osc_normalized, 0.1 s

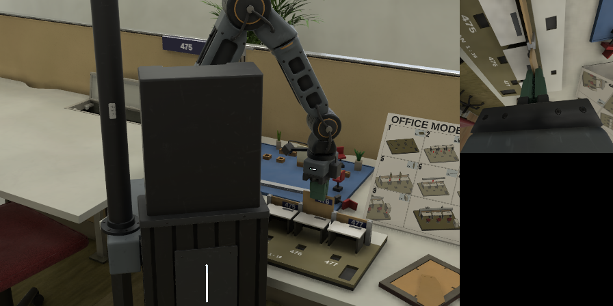R 48 -320 122, 0 0 -100, 76 -65 0, 2. Base. Camera -1267 136 812, 91 -16 -39, -17 -99 0

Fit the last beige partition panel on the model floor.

[-0.002, -0.003, -0.014, 0.000, 0.000, 0.000, 1.00, 0.000, 0.000, 0.000]
